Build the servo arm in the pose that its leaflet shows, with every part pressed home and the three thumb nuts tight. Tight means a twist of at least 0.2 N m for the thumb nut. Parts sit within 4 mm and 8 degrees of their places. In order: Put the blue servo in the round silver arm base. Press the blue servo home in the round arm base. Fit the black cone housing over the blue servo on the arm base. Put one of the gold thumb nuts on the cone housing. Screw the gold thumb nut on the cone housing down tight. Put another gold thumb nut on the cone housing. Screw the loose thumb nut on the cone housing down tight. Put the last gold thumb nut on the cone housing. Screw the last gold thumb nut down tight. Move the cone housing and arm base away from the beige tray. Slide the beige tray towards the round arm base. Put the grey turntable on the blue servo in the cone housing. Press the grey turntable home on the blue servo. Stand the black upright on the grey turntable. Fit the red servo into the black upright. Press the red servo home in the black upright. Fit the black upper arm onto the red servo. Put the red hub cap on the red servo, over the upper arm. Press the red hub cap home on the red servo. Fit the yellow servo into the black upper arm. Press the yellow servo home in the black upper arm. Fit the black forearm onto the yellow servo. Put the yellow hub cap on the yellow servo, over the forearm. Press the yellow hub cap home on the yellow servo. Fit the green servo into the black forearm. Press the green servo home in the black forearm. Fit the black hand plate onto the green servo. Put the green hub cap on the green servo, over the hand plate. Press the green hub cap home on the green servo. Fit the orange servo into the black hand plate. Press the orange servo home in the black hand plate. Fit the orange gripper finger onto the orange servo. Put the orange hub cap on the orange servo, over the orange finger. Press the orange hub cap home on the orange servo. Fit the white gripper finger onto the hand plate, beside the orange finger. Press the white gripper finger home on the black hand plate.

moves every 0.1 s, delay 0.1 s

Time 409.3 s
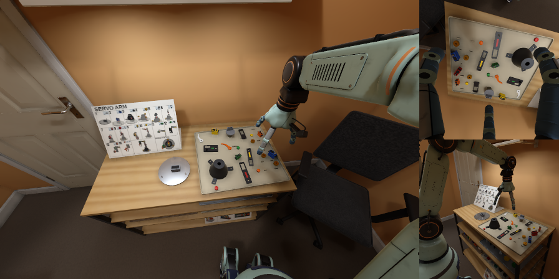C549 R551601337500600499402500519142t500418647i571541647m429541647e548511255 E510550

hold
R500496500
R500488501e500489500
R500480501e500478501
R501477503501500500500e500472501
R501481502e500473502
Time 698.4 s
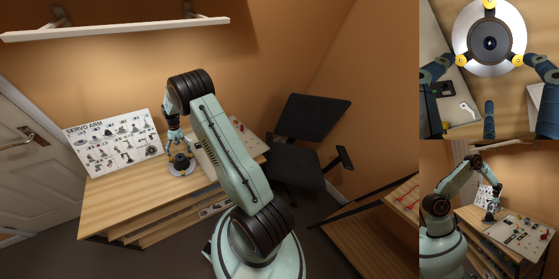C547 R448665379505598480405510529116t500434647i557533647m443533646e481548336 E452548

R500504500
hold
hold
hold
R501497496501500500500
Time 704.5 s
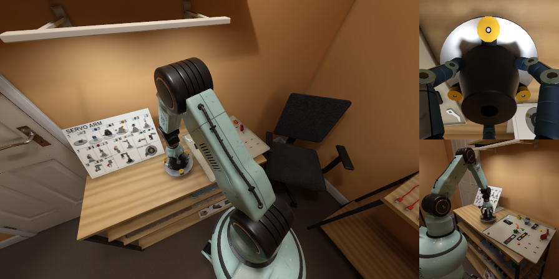C547 R447671362500600500400500510088t500449646i545525646m454527647e479537324 E452548

R489495491500483500500
R489494491500483500500
R489494491500483500500
R489495491500483500500
R489495491500483500500
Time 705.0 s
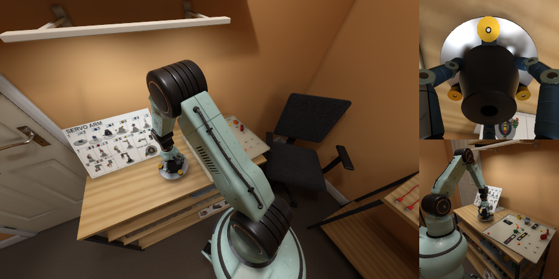C547 R440671357500600500403500477088t500449646i545525646m454527647e476537321 E452548

R489494491500483500500
R488494491500483500500
R489494491500483500500
R489495491501483500500
R489495491501483501500
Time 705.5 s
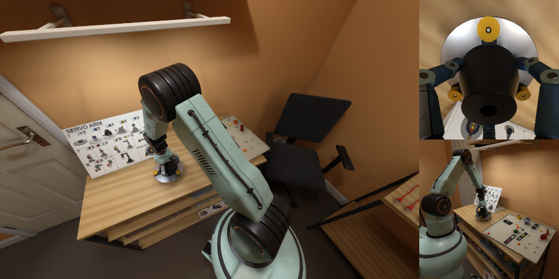C547 R434671352500600500415500447088t500449646i545525646m454527647e472538319 E452548

R489495492500484501500
R489495492500484500500
R492497493500486500500
R494499494500489500500
R496502496500494500500
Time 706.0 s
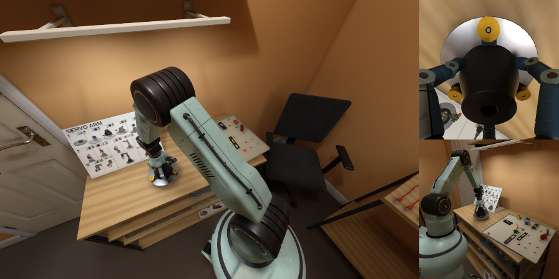C547 R428672348500600500436500423088t500449646i545525646m454527647e469539316 E452548

R498503498500497500500
R500503499
R500502500
R501501500
R501499500
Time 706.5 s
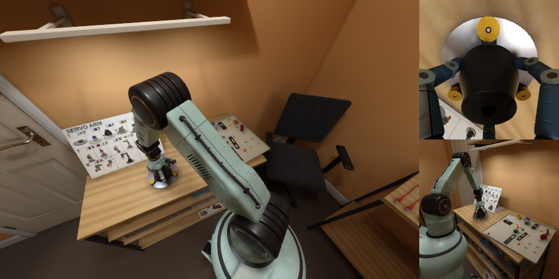C547 R427677347500600500441500419088t500449646i545525646m454527647e467542317 E452548

R501498500
R500498499
R500497499
hold
hold
R501501500t500516498i478488496m522487497
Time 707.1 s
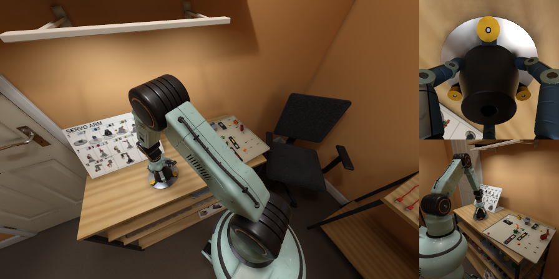C547 R427678347500600500441500420088t500448646i545525646m454527647e466544318 E452548

Rt500501500i500500501m500500501
Rt500498500i502501500m498501500
Rt500496500i503502500m497502500
Rt500490500i508505500m492504500
Rt500487500i511507500m488507500
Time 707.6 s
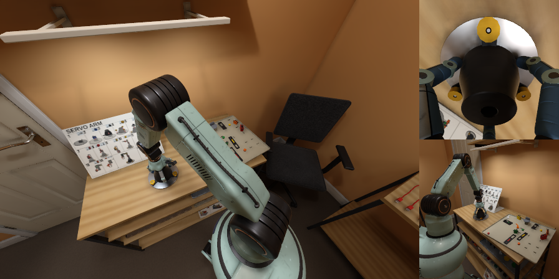C547 R427679348500600500441500420096t500445646i548527647m450529647e466544318 E452548

Rt500491500i508505500m493504500
Rm498501499
hold
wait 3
R499497500t500515500i490495500m511494500
R499494500
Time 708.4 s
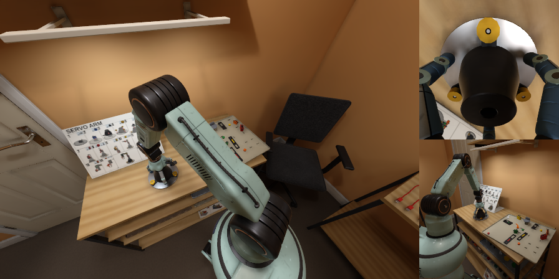C547 R427679347500600500441500420116t500434647i558533647m442533646e466544318 E452548

R500487500i490495500m511494500
R500480500t500503500i490494500m511494500
R500470500i490494500m511494500
R501464500t500503500i490494500m510494500
R503462504t500507500i491494500m504497500
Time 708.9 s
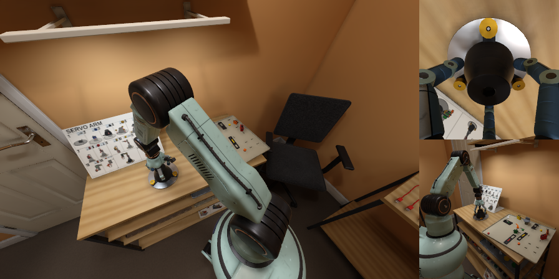C547 R426670347499600500441500420082t500448647i542525647m460524647e469538315 E452548

R506465509500501500500t500511500i496497500m504497500
R513477515500504500500t500504500m501499500
R520489520500506499500t500512498i483490495m518490495
R529501524500507499500t500505500i498499500m502499500
R535509526500507500500t500511498i488494497m511494497
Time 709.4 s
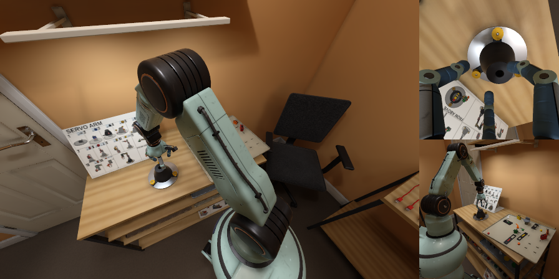C547 R432655354499600500437500423059t500459646i531518646m469518646e478530313 E452548

R539513525500508500500t500499501i507504502m493504502
R542513523500508499500
R542513523500508500500m493504502
R542514523500509500500i503502500
R542513524500509499500
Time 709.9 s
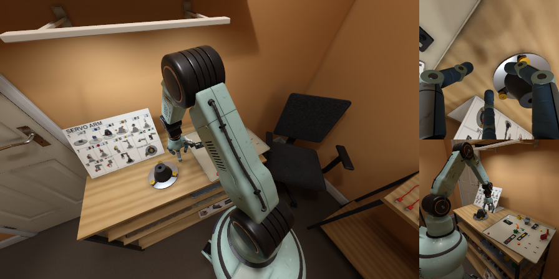C547 R454661367499600500426499433058t500463647i532518647m468518646e486531322 E452548

R541513523500508499500
R536512520501507500500
R532510517501506500500
R523507513500504499500
R513504508500503499500
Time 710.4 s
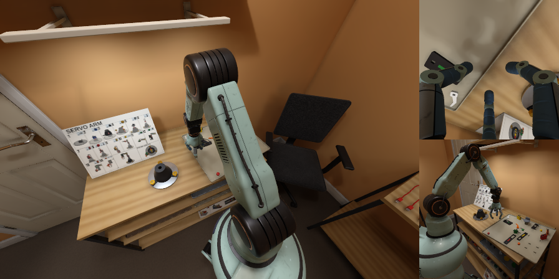C547 R474668378499600500417499444059t500462647i533519647m467519647e494534331 E452548

R506502504
hold
hold
hold
R500503500
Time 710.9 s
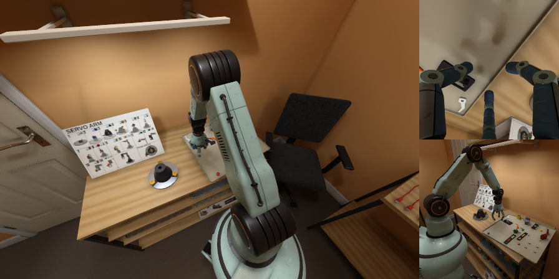C547 R478669380500600500415500447059t500462647i533519647m467519647e496535333 E452548

R500506501500501500500
R500512501
R501517502500501500500
R501518502500502500500
R501518502
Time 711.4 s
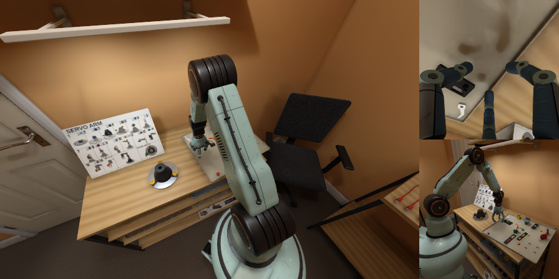C547 R478675381500600500415500448059t500462647i533519647m467519647e495539336 E452548

R500514501
R500508501501501500500
R500503500
hold
hold
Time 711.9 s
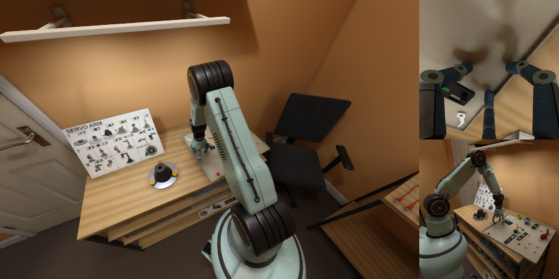C547 R478680381500600500414500450059t500462647i533519647m467519647e493543339 E452548

hold
R500501501
hold
R500502500
R500502500
R500502500
R500502500
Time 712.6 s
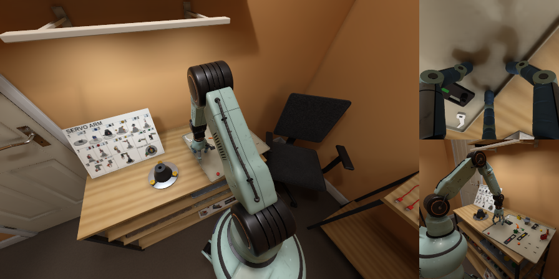C547 R479681382500600500414500450059t500462647i533519647m467519647e493543340 E452548

R500502500
hold
R500501500
R500502500
R500502500
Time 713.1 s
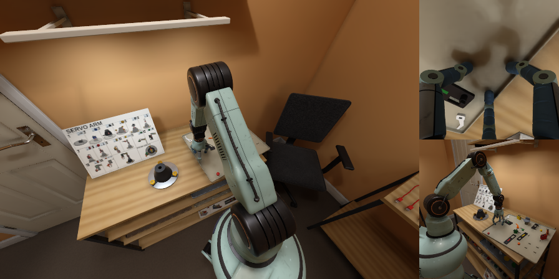C547 R479682382500600500414500450059t500462647i533519647m467519647e493544340 E452548

R500500500
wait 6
R499501500
R497502500
R495502499i500500501
R493502499
R491502498500501500500i500502501
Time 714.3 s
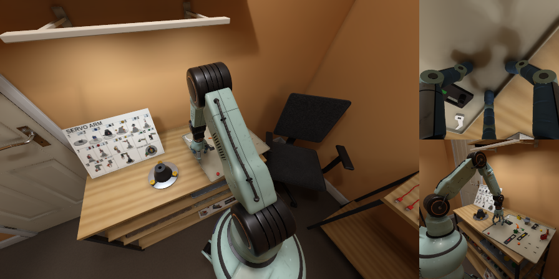C547 R477682381500600500414500450059t500462647i533518646m467519647e492544340 E452548

R490502498
R489502497500501500500i500504501
R489503497m499503500
R489502497500501500500i500505501
R489502497i500506501m499504500
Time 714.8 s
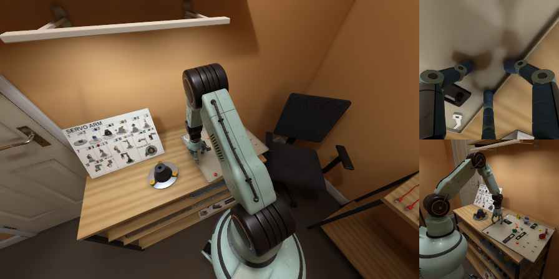C547 R473682381500600500413500451057t500462647i533516646m468517646e490545339 E452548

R489503497500501500500i501506501
R489503497500502500500m499504501
R489502497
R489502497
R489503497501501500500i502505501
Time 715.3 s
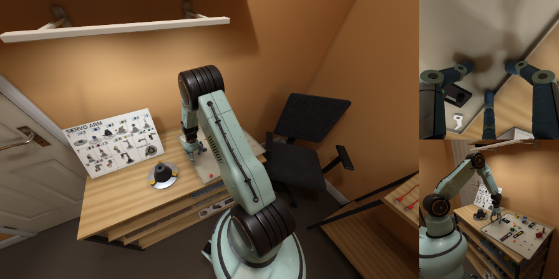C547 R467682379500600499412500453059t500462647i532519647m467519647e487546338 E452548

R489503497
R489503497500501500500
R489503497
R490503497500501500500m499502500
R492503497i502504501
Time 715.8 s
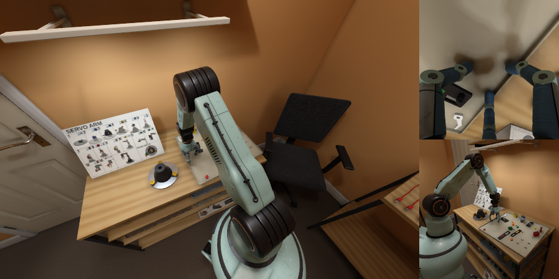C547 R462682378500600500411500454059t500462647i532519647m467519647e484546337 E452548

R494503498
R496502498i503504501
Ri503505501
R498502499
Rm498502500
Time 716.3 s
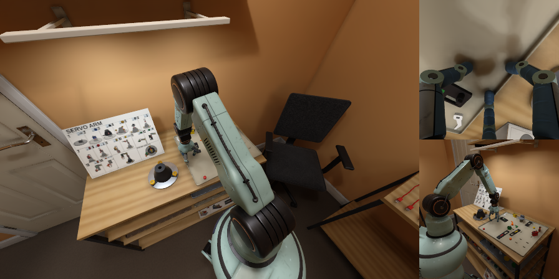C547 R459682377500600499411500455059t500462647i533519647m468519646e483547337 E452548

hold
Rt500508500i495499501m505497501
R499500499t500504499i496498499m504498499
R499497499t500514496i482490494m518490494
R499490500t500524490i469482484m530482485
R500481500500501500500t500529486i465480478m534480479
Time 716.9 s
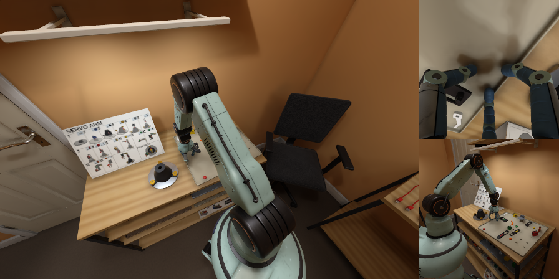C547 R459681377500600499411500455034t500474644i521512643m479512643e483546336 E452548

R501474502500503500500t500522490i475486485m524486485
R503472505500504499500t500483509i518511512m482512511
R505474511500508499500i519512512
R507479516500511500500m483511509
R508485520500514500500t500495501
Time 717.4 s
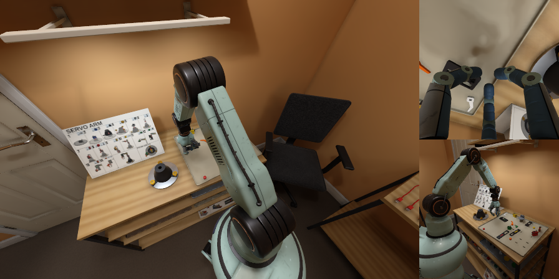C547 R461667381500600500407500464029t500476646i519510645m481511645e487539332 E452548

R509490522500516500500m498501501
R510492522500517500500
R510492523500517500500t500499500
R510491523500517500500
R510491523501517500500
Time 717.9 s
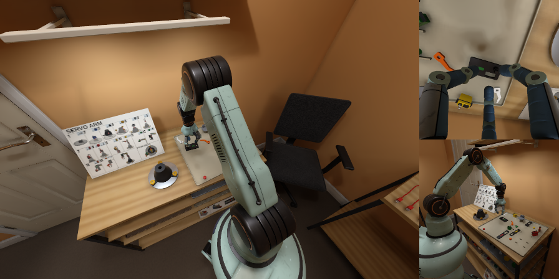C547 R466662393500600499400500494038t500473646i524513647m476513647e491539335 E452548

R510491523501517500500
R510492523500517500500
R509492523500517500500
R510493523500517500500
R510495523500517500500
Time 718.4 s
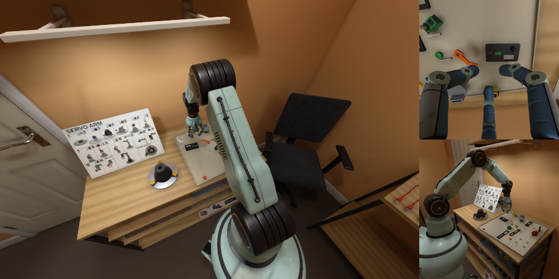C547 R471657405500600500403500526038t500473646i524513647m476513647e495542339 E452548

R510499523501517500500
R510501524501517500500
R511502525500517500500
R511502525500518500500
R510502524501517500500
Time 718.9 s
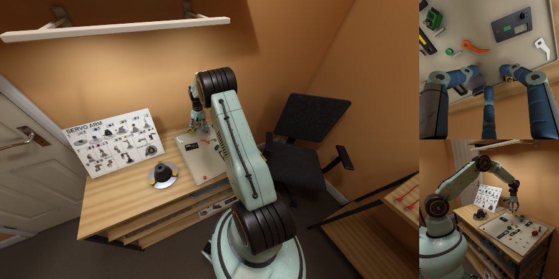C547 R477656419500600500417501556038t500473646i524513647m476513647e498549346 E452548

R510502525501517500500
R510503524501517500500
R511503524501517500500
R510502524501517500500
R509502521500515500500
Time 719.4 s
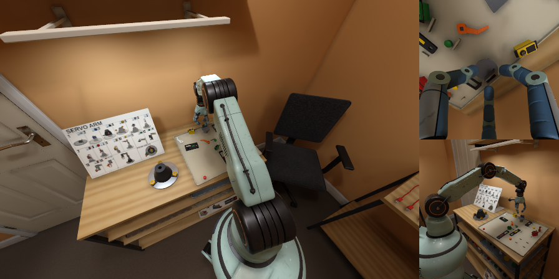C547 R483658432501600500440500580038t500473646i524513647m476513647e501560353 E452548

R508502518500512500500
R505502513501509500500
R503501508501505500500
hold
R500500501500501500500
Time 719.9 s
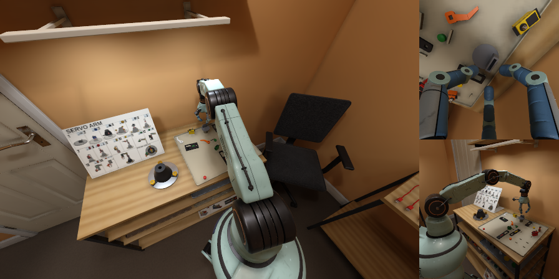C547 R486658439501600500455500589038t500473646i524513647m476513647e503571358 E452548

hold
hold
R498505501
R497510502
R496516502500499501500
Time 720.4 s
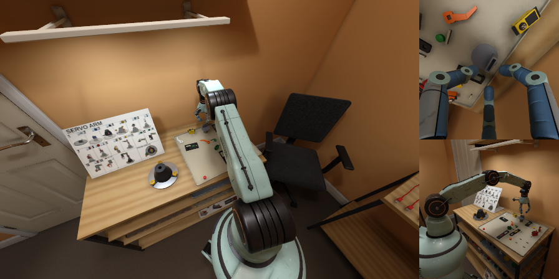C547 R485660440501600500455501590038t500473646i524513647m476513647e503572358 E452548

R495519503
R496520502
R497518502
R499512501
R500508500
